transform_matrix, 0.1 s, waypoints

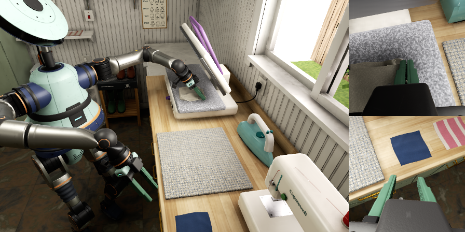R 659 -94 1033, 55 19 -82, 31 -95 -1, 40. L 482 535 1022, 48 38 -79, 63 -78 1, 1. Camera 988 -422 1662, -48 66 -58, 80 59 1
right matrix: 0.776 0.314 0.547 0.659 0.250 -0.949 0.190 -0.094 0.579 -0.010 -0.815 1.033; gripper: 0.040
left matrix: 0.615 0.627 0.478 0.482 0.501 -0.779 0.377 0.535 0.609 0.008 -0.793 1.022; gripper: 0.001

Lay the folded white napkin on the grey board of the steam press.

right matrix: 0.776 0.318 0.545 0.660 0.256 -0.948 0.189 -0.094 0.577 -0.007 -0.817 1.033
left matrix: 0.528 0.611 0.590 0.481 0.608 -0.757 0.239 0.536 0.592 0.233 -0.771 1.023
